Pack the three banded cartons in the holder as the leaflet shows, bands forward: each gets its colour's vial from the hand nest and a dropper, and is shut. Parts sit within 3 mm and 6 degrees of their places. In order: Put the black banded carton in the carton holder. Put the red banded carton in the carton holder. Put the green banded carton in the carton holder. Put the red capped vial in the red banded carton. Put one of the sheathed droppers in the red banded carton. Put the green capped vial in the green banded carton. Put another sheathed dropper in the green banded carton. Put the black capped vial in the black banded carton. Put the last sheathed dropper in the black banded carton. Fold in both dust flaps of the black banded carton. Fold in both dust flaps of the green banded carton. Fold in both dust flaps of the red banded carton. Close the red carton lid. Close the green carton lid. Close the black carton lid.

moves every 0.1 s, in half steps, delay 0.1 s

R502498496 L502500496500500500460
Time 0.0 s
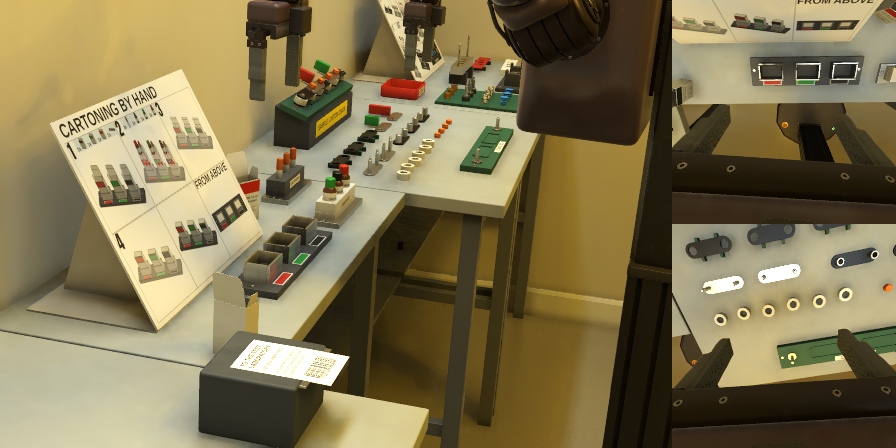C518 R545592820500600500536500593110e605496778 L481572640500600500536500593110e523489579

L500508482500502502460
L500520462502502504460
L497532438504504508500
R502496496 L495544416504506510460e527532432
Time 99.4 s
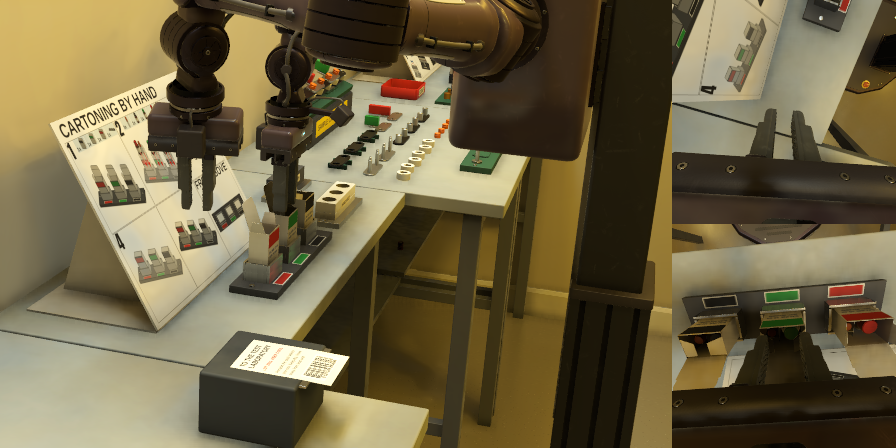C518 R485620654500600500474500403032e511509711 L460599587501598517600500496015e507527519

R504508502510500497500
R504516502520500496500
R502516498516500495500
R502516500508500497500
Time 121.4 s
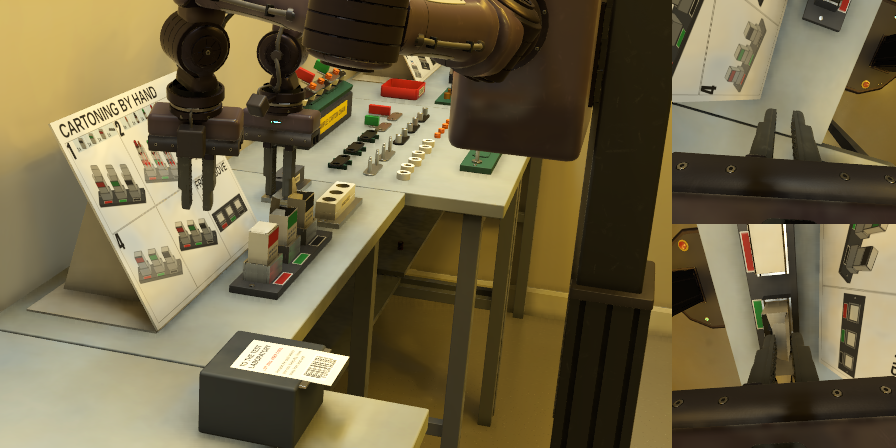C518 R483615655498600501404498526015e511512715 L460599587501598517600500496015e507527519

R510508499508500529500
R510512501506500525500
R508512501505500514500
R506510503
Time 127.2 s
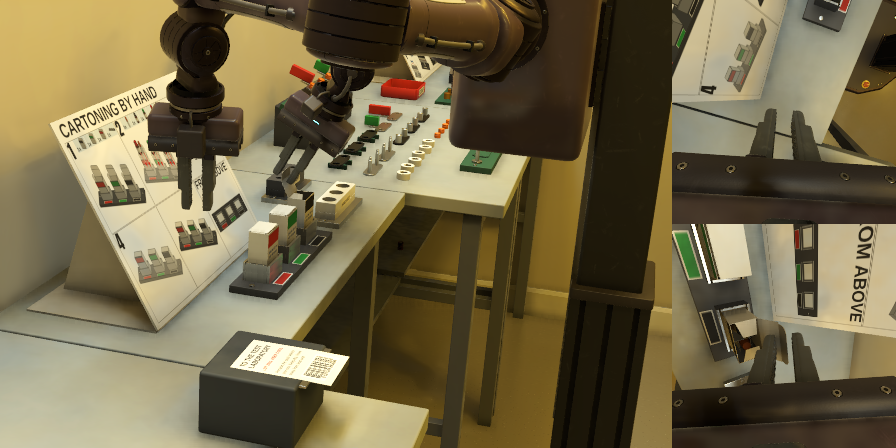C518 R483615678455588513415453523016e519508728 L460599587501598517600500496015e507527519

R508486499490500471500e522490524
R510484499489500465500
R510482499489500465500
R506482501489500463500
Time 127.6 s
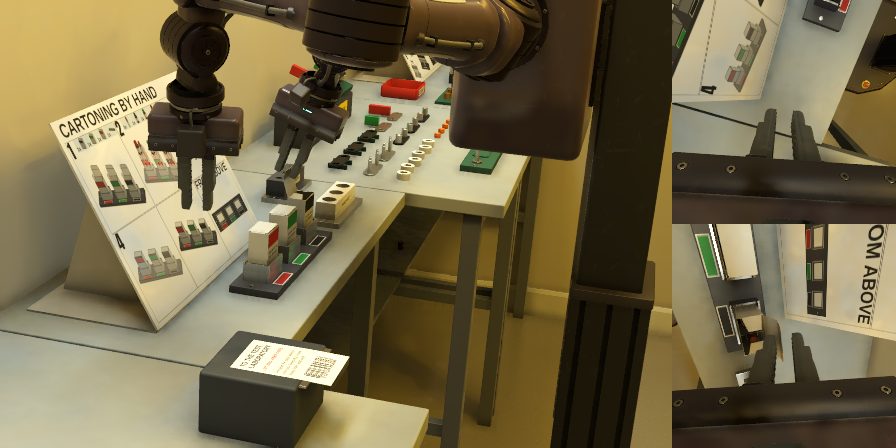C518 R485613678472596508408471525016e523506732 L460599587501598517600500496015e507526519

R502486502491500463500
R498492502491500463500
R494498501489500463500
R492504505489500463500
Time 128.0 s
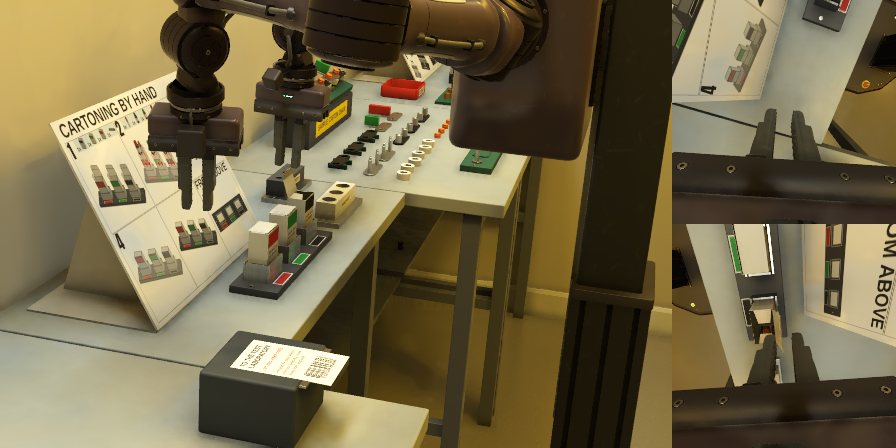C518 R485610678500600500404500526016e523508732 L460599587501598517600500496015e507527519

R492508505491500467500
R496506504494500481500
R500500502499500494500
hold
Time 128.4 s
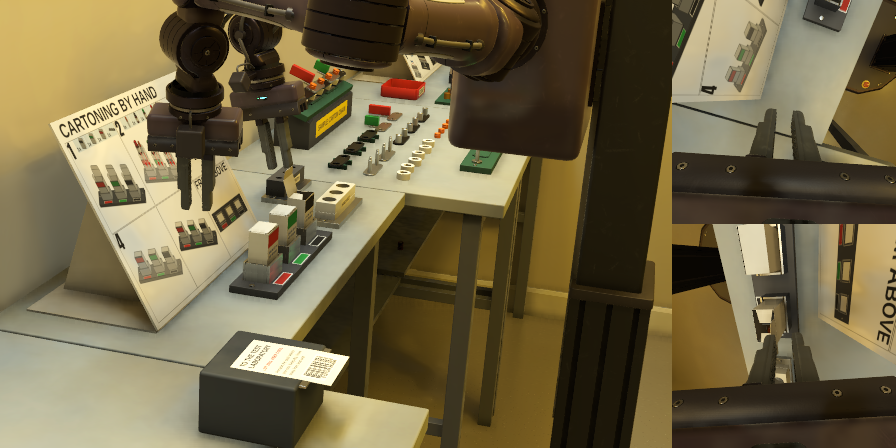C518 R482611678523597493406524525016e518511728 L460600587501598517600500496015e507527519

hold
R504500500
hold
R504504500e498498496
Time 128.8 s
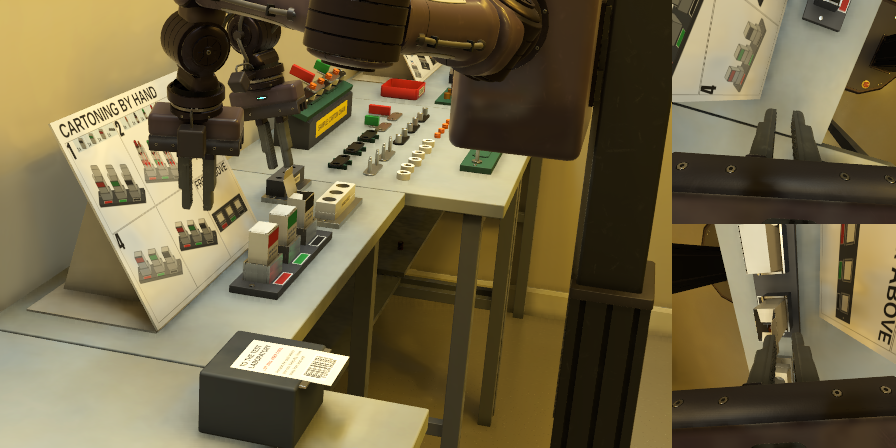C518 R482611678524597494406524525016e518511728 L460599587501598517600500496015e507527519

R506508501e498500496
R508510501e496504498
R510508499
R510508499
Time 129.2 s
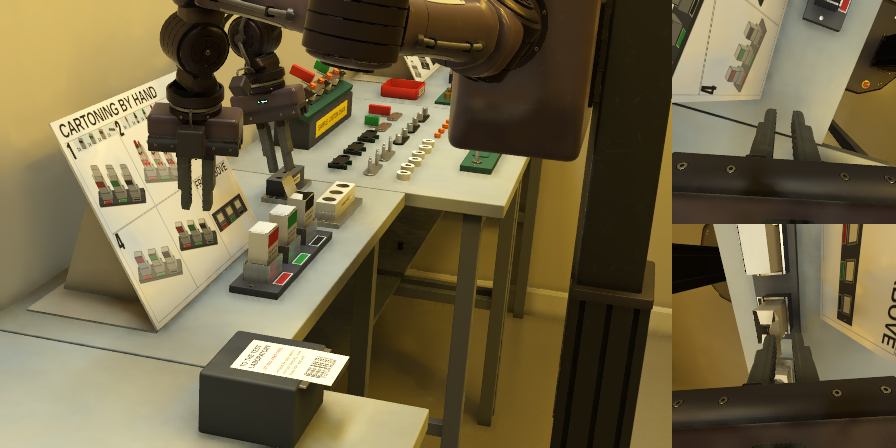C518 R483613678524597494406524525016e518511727 L460599587501598517600500496015e507527519

R512506499
R516504499501500506500
R518502498505500516500
R520500496506500527500
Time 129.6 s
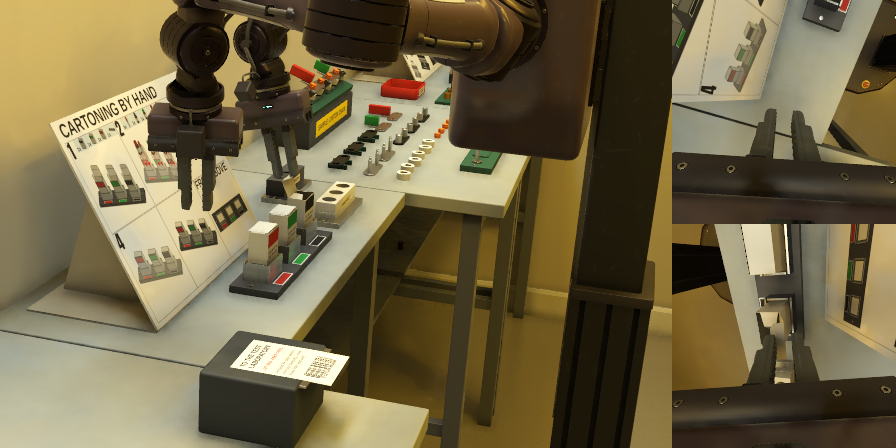C518 R485614678522597494406523525016e518512729 L460599587501598517600500496015e507526519

R520502496509500535500
R518506498509500537500
R516508497509500535500
R514510497509500533500e499492492
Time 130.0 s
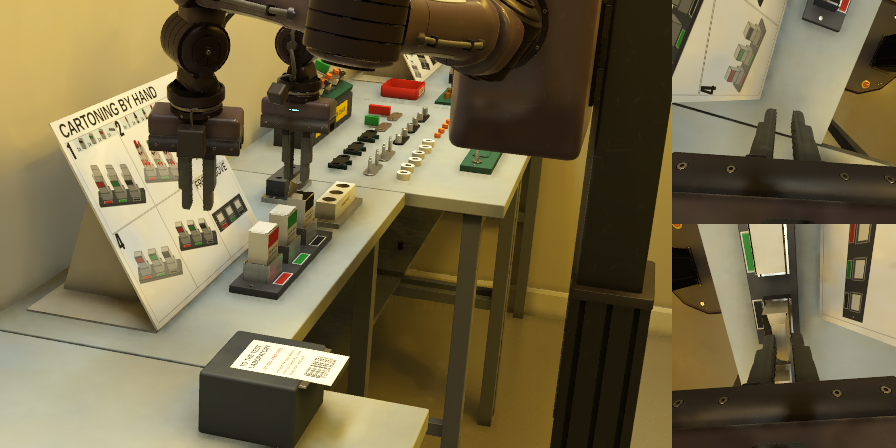C518 R489615677498600501403498526016e522510733 L460599587501598517600500496015e507526519

R510512499509500531500
R508510501506500523500
R508510499
R506510501
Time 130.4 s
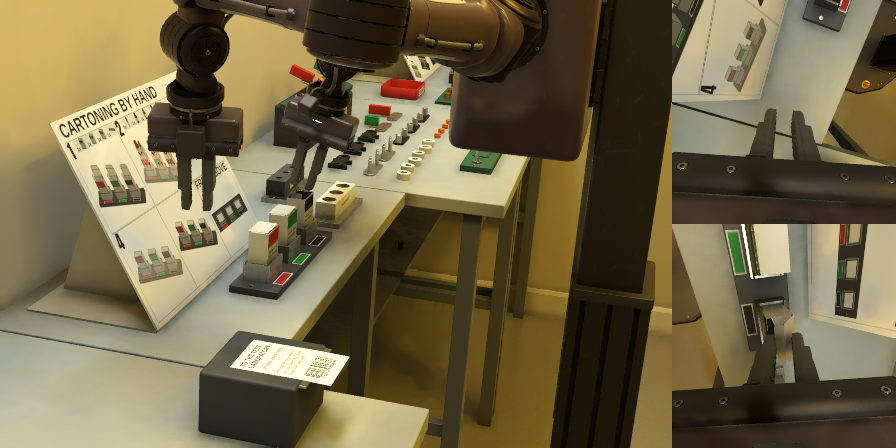C518 R491618676475597507407474525016e521510731 L460599586501598517600500496015e507527519

R504508502
R504506502
R504506500
R506506499
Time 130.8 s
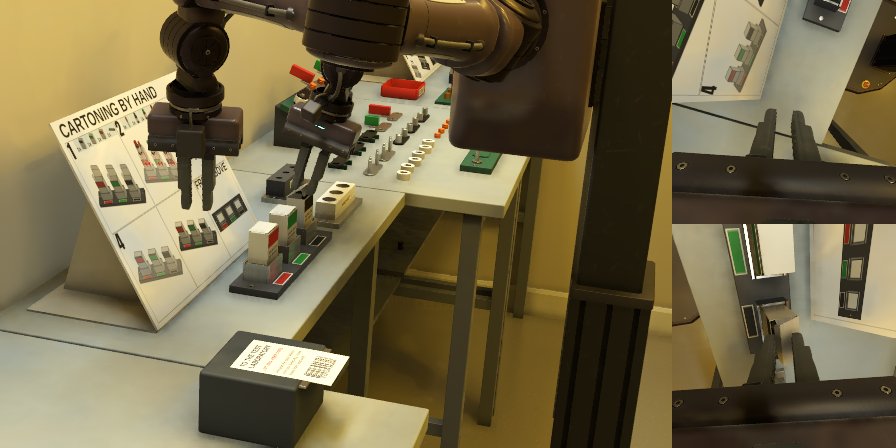C518 R491620676475597507407474525016e521511731 L460599587501598517600500496015e507527519

R512504499
R516504497
R518504498
R514504499
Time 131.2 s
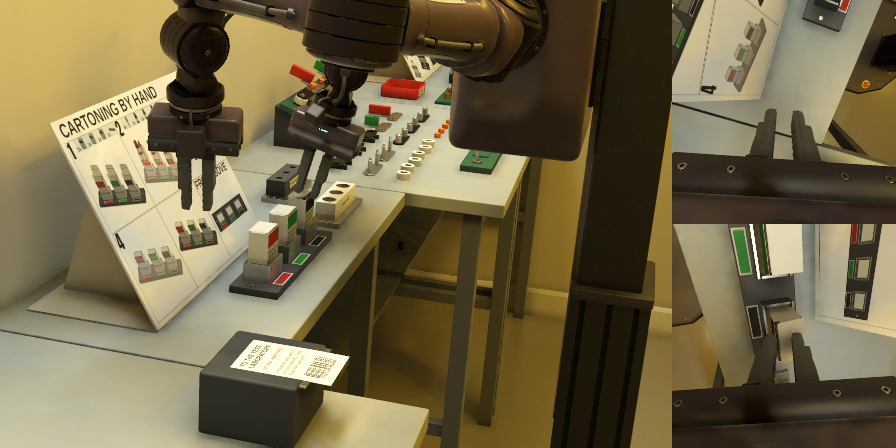C518 R493621675475597507407475525016e520512731 L460599587501598517600500496015e507527519

R508504501
R504504500
R498502502500500500500
R496502504
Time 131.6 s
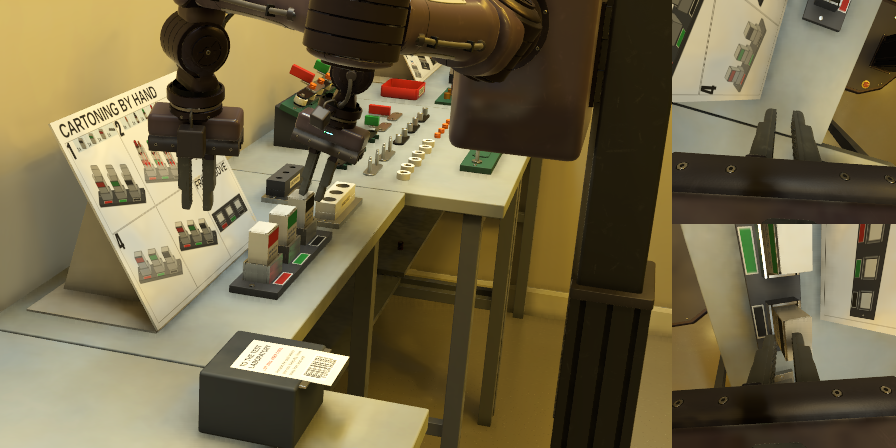C518 R495621675475597507407474525016e519512730 L460599587501598517600500496015e507527519

hold
hold
R500480502
R500452504500500498500
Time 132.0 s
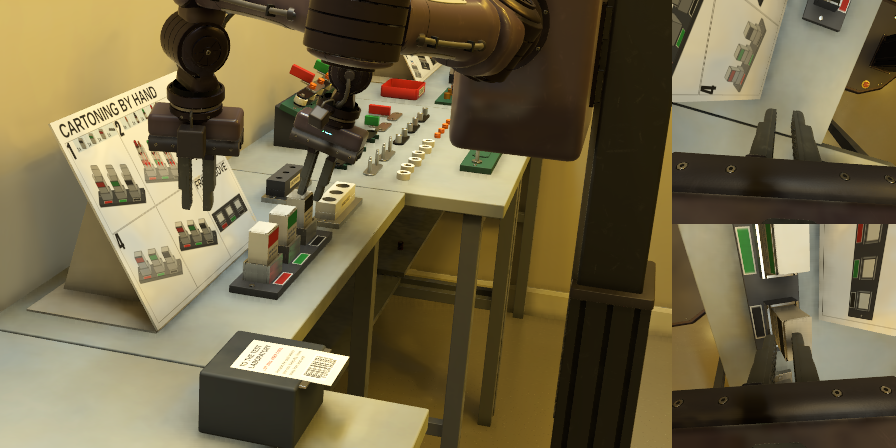C518 R494621675475597507407474525016e520512731 L460599587501598517600500496015e507527519

R503426508499500492500e537456517
R505412510495500486540e550452526
R507418517494500477540e548466528
R506432521492500471540e538480523
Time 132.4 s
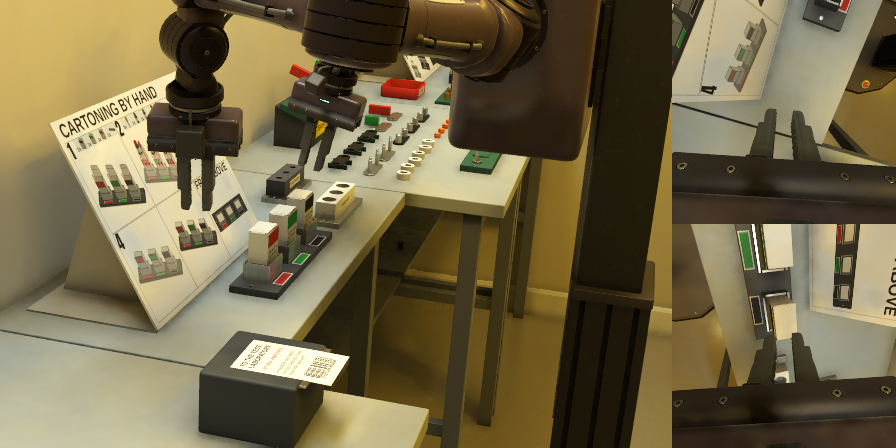C518 R494607676481598505405480525016e527504735 L460599587501598517600500496015e507527519

R502450518492500475540e523488512
R501468512494500481540
R503486506497500490540
R504496502500500498540
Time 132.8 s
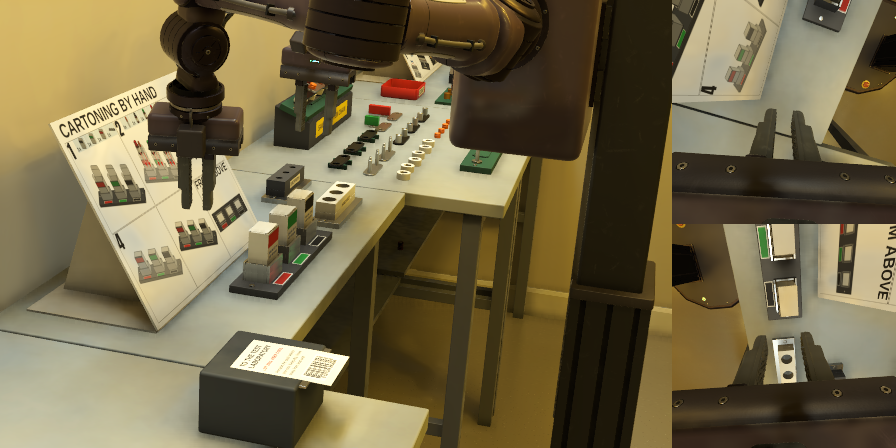C518 R494596680499600500403499526041e534500739 L460599587501598517600500496015e507527519

R504498502502500500540
R504498502500500500530
hold
hold
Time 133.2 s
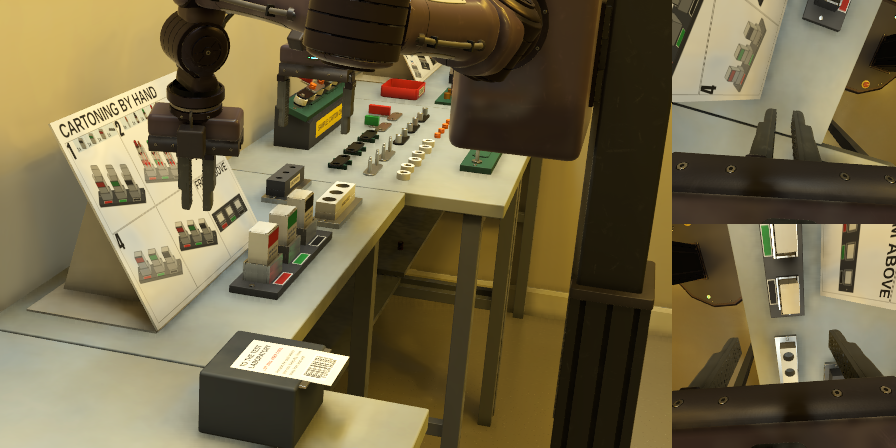C518 R495595680500600500403500526099e534500738 L460599587501598517600500496015e507527519

hold
R502500500
hold
hold
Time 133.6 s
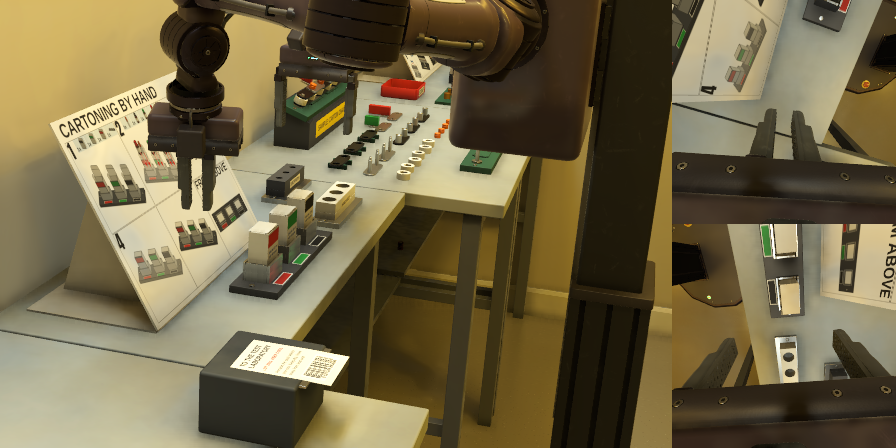C518 R495595680500600500403500526100e534500739 L460599587501598517600500496015e507527519

hold
hold
R504498502
hold
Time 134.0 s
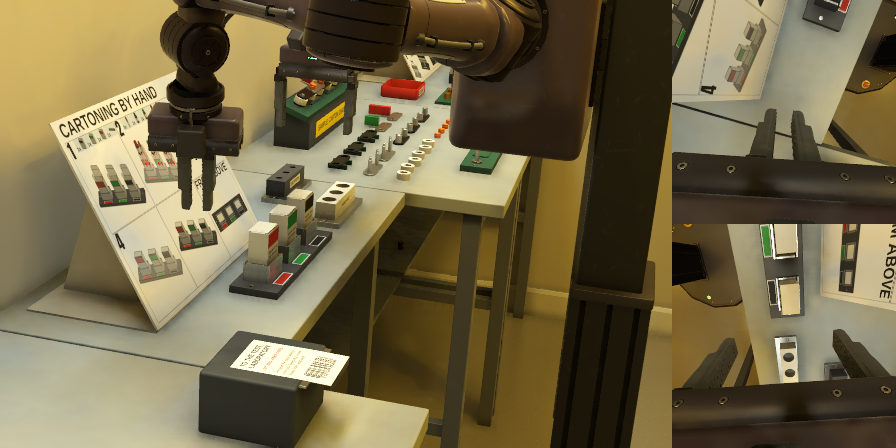C518 R495595680500600500403500526100e534500738 L460599587501598517600500496015e507527519

hold
hold
hold
hold
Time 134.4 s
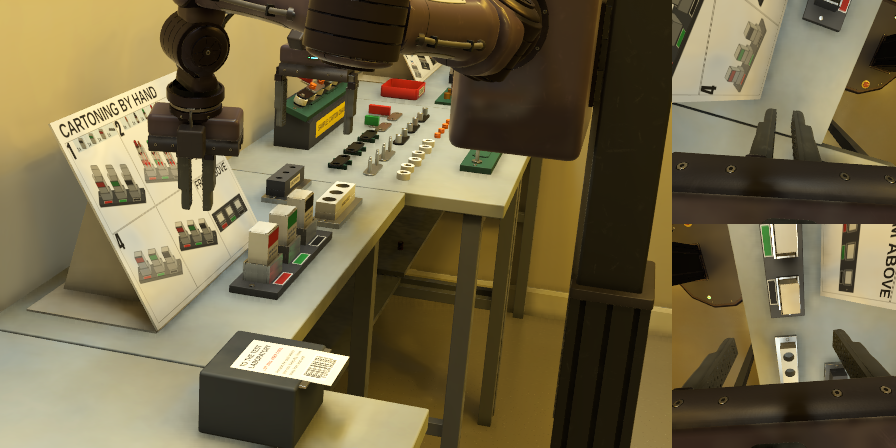C518 R495595680500600500403500526100e534500739 L460599587501598517600500496015e507527519

done
